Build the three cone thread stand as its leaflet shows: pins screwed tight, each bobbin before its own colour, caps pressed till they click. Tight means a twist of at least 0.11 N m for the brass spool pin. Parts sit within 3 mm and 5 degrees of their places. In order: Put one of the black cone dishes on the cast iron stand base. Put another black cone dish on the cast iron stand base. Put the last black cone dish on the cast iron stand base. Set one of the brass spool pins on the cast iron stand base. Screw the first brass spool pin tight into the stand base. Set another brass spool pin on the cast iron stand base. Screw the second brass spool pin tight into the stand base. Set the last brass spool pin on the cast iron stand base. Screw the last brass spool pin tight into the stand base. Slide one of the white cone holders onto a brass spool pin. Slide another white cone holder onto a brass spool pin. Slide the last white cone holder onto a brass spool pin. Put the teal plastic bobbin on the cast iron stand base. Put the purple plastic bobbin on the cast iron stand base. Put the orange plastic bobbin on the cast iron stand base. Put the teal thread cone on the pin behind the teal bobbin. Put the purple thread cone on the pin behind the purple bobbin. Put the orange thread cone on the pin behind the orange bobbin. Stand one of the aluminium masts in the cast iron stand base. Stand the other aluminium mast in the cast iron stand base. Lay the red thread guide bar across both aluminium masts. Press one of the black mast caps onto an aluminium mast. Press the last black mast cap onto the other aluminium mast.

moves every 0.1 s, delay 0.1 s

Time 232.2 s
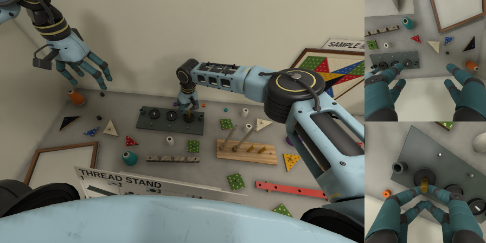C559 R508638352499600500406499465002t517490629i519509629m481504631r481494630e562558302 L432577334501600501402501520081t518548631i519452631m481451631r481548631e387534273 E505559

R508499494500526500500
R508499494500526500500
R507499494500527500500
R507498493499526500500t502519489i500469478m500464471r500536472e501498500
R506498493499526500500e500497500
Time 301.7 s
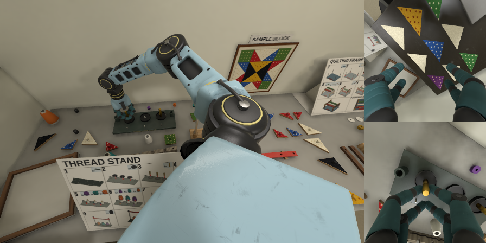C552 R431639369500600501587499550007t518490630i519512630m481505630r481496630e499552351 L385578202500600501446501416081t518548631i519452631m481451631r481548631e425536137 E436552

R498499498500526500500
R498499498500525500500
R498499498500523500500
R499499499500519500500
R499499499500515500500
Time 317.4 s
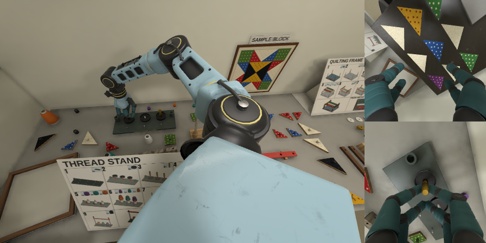C552 R433639372500600501539499592007t518489630i519512630m481505630r481496630e500553352 L384579202500600501446501416081t518548631i519452631m481451631r481548631e424536137 E436552

R499498497500527501500
R499498497500527500500
R499499497500526500500
R498499497500526500500i499465475e494498498
R498499497500526500500t501523487i499465475e494497498 Le499498501
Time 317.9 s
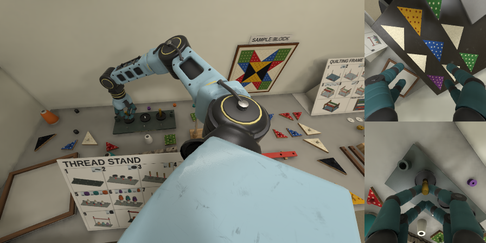C552 R432639370500600501569499572007t518489630i519512630m481505630r481496630e500552352 L384578202500600501446501416081t518548631i519452631m481451631r481548631e425536137 E436552

R498499497500526500500i499465475
R498499498500526500500i499465475
R497499499501527500500i499465475
R497499499501527500500i499465475
R497499499501526500500i499465475
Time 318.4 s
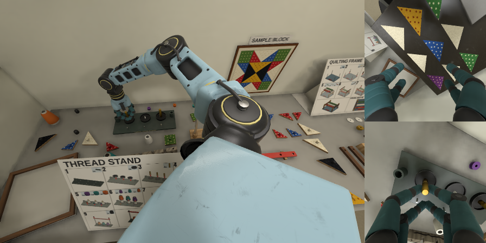C552 R431640369501600501590499544007t519489630i519512630m481505630r481496630e498553351 L384579202500600501446501416081t518548631i519452631m481451631r481548631e424536138 E436552

R497498499500525501500
R497498500500523501500
R497498500500519501500
R498498500500514500500
R499498500500509500500
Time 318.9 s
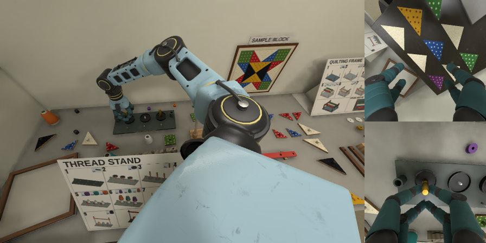C552 R430640369501600500599499516007t519489630i519512630m481505630r481496630e497553351 L384579202500600501446501416081t518548631i519452631m481451631r481548631e424536137 E436552

hold
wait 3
Rt500518492i499472483m500473482r500528481
Rt500506498i500490496m500490495r500510495
Rt500499500i500501500m500501500r500499500
Rt500497500i500503500m500503500r500497500
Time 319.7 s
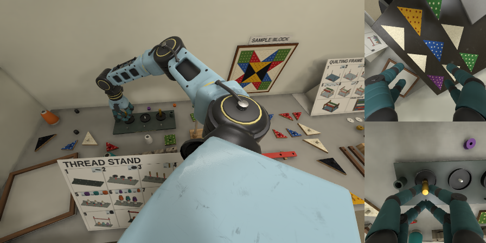C552 R429639369501600500599499512009t519488630i519513630m481506631r481495631e497553350 L384579202500600501446501416081t518548631i519452631m481451631r481548631e424536137 E436552

Rt500495500i500504500m500504500r500495500
Rt500491500i500508500m500511500r500488500
Rt500495500i500508500r500488500
Ri500503500m500508500
Rt500498500i500501500m500506500r500493500
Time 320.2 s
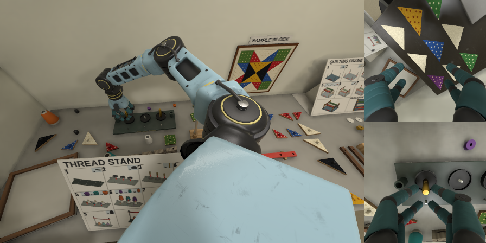C552 R429639369501600500599499512025t519480630i519522631m481517631r481483631e497553350 L384579202500600501446501416081t518548631i519452631m481451631r481548631e424536137 E436552

hold
Rm500503500
hold
Rt500500501
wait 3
R503499500500492500500
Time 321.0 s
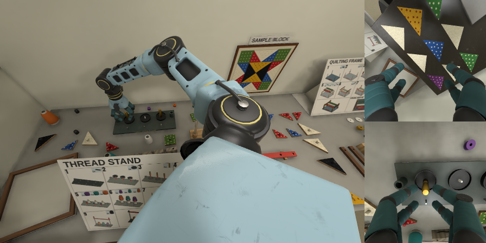C552 R429639369501600500599499512027t519478631i519522631m481522631r481478631e497553350 L384579202500600501446501416081t518548631i519452631m481451631r481548631e424536137 E436552

R504499500501483500500e500497500
R506500501501470500500e502498501
R507500502500459500500e503499501
R508500503500452500500e505502502
R508500504500448500500e505502502
